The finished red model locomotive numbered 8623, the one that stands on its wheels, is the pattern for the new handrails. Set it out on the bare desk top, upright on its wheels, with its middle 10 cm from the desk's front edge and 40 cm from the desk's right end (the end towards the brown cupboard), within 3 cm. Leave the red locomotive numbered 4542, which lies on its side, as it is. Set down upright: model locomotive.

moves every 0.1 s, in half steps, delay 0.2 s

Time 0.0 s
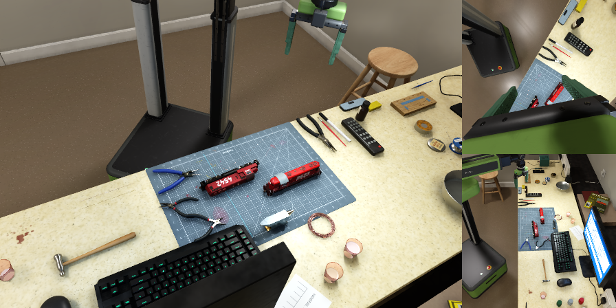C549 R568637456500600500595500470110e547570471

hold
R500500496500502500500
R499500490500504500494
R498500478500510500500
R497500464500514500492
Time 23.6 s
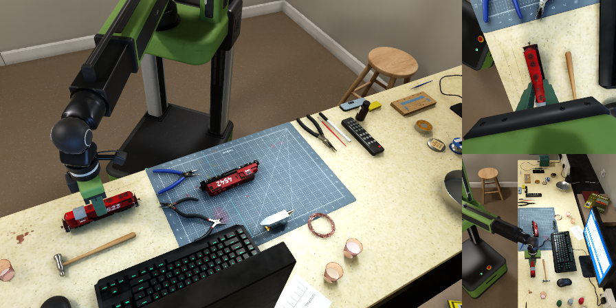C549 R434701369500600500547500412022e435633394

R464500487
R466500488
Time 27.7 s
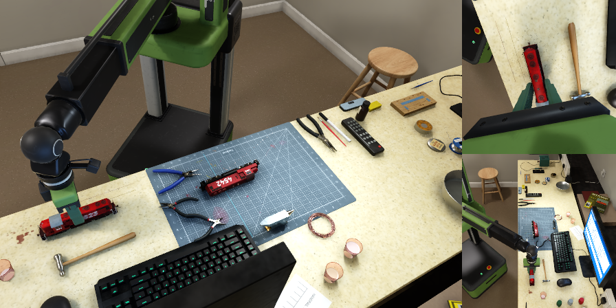C549 R421704364500600500547500412044e425636390

R500500500500500500540
R500500500500500500540
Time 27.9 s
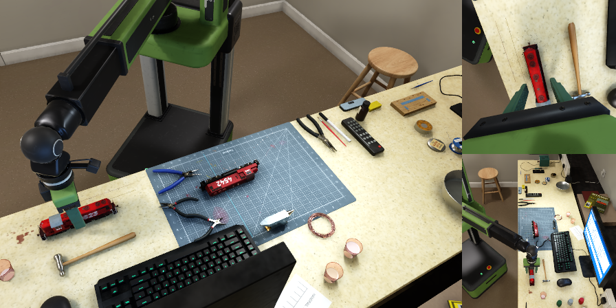C549 R421704364500600500547500412055e425636390

R500500500500500500540
hold
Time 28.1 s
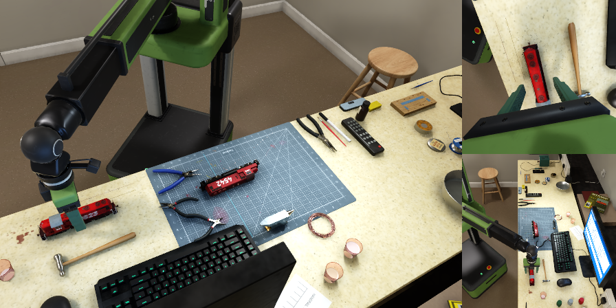C549 R421704364500600500547500412084e425636390

hold
hold
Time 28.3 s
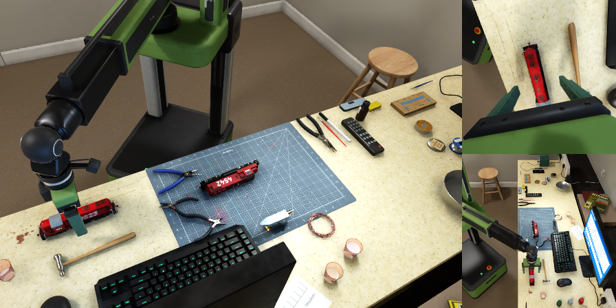C549 R421704364500600500547500412109e425636390

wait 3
R500492500e500492500
R500476500e500478500
R500458500e500460500
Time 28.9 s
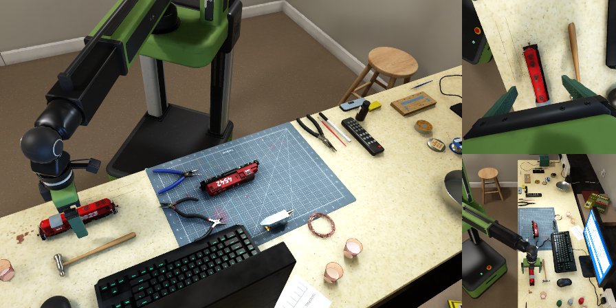C549 R421704364500600500547500412109e425636390

R500442500e500448500
R500430500e500444500
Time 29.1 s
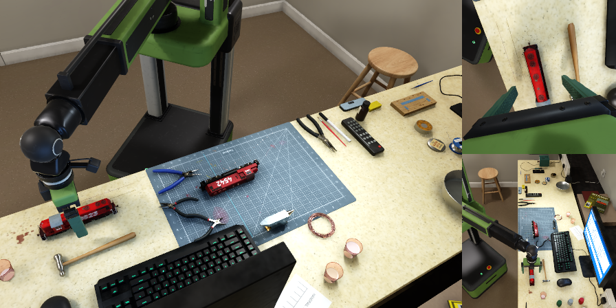C549 R421702364500600500547500412109e425635390

R500430500e500444500
R500432500e500444500
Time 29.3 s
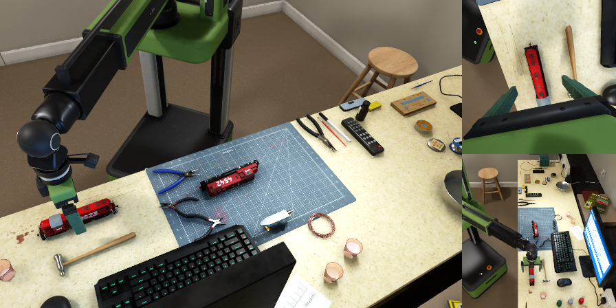C549 R421698364500600500547500412109e425631390

R500432500e500444500
R500430500e500444500
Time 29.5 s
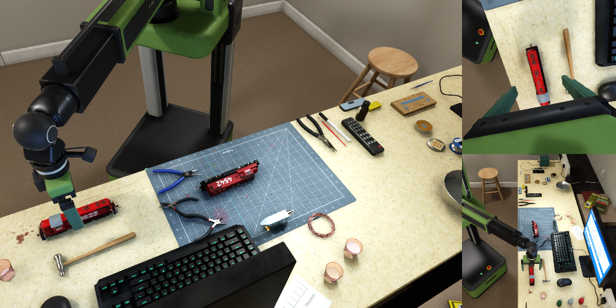C549 R421693364500600500547500412109e425626390

R500432500e500444500
R500436500e500444500
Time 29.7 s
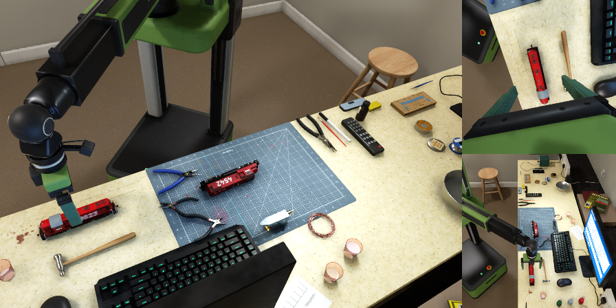C549 R421687365500600500547500412109e425618390

R500448500e500448500
R500466500e500466500
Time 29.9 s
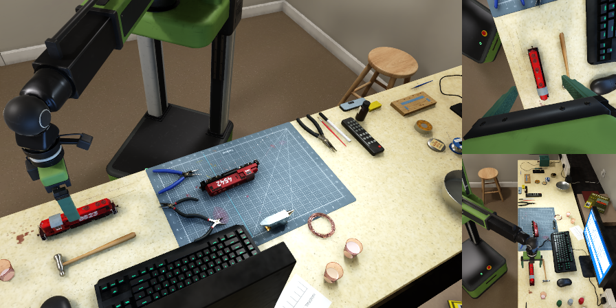C549 R421682365500600500547500412109e425613390

hold
hold
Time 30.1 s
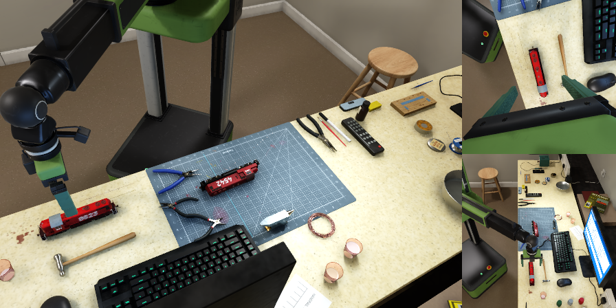C549 R421678365500600500547500412109e425611390

hold
hold
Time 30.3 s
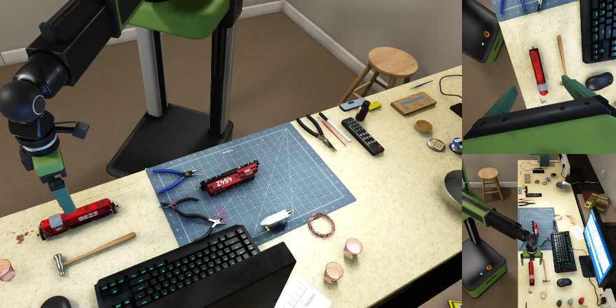C549 R421676365500600500547500412109e425609390

hold
hold
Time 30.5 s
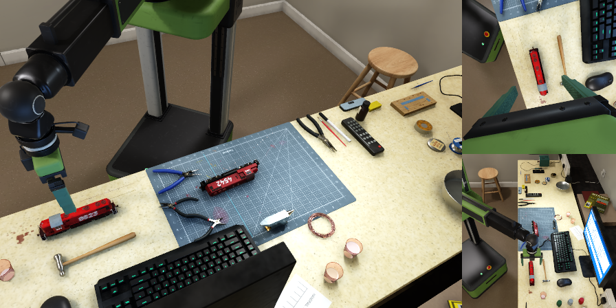C549 R421676365500600500547500412109e425609390

hold
hold
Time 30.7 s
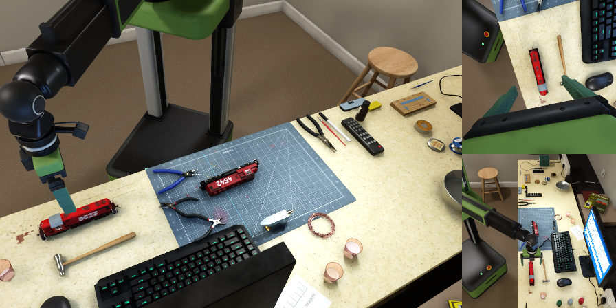C549 R421676365500600500547500412109e425609390

hold
hold
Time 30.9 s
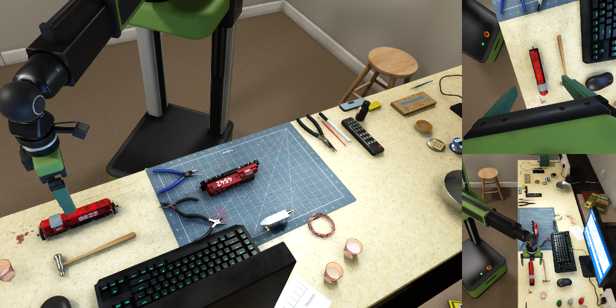C549 R421676365500600500547500412109e425609390

hold
hold
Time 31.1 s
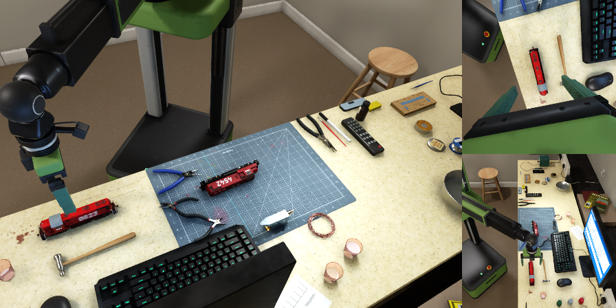C549 R421676365500600500547500412109e425609390

done
